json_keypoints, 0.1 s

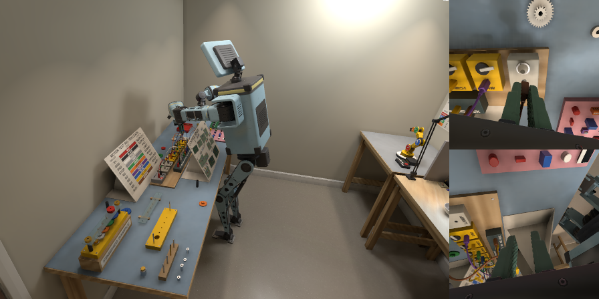R 362 -142 178, -38 48 -79, -87 -47 14, 21. L 488 -22 97, -24 0 -97, -3 -100 1, 11. Base. Camera -448 1567 995, 29 -82 -49, -92 -37 8
{"right": {"points": [407.8, -199.5, 273.3, 379.9, -132.8, 175.4, 344.2, -152.1, 181.0]}, "left": {"points": [516.5, -22.0, 213.7, 487.5, -37.7, 97.2, 488.5, -6.7, 97.0]}, "base": [0.0, 0.0, 0.000]}

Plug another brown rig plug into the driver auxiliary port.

{"right": {"points": [407.8, -199.4, 273.3, 380.0, -132.7, 175.4, 344.3, -152.0, 181.0]}, "left": {"points": [501.1, -22.8, 207.4, 471.8, -32.8, 91.1, 472.4, -12.8, 90.9]}, "base": [0.1, -0.1, 0.000]}
